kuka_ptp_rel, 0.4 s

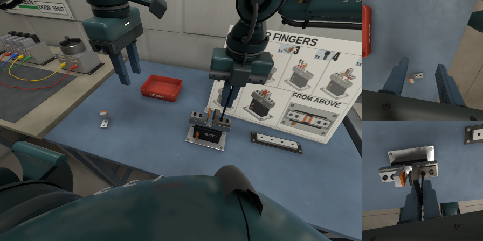R joints 114 17 -98 99 -67 86 74, 400 -9 1029, 0 0 -100, 10 -100 0, 5. L joints 117 57 -90 116 -66 104 -28, 366 231 1085, 0 0 -100, -100 0 0, 42. Torso joints 355. Base. Head 17 50. Camera 103 23 1279, 62 19 -76, 29 -96 0

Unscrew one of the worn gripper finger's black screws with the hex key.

R: PTP_REL {A1 5.58, A2 -0.66, A3 -6.33, A4 0.50, A5 4.85, A6 -5.10, A7 48.72}
R: GRIP(0.0)
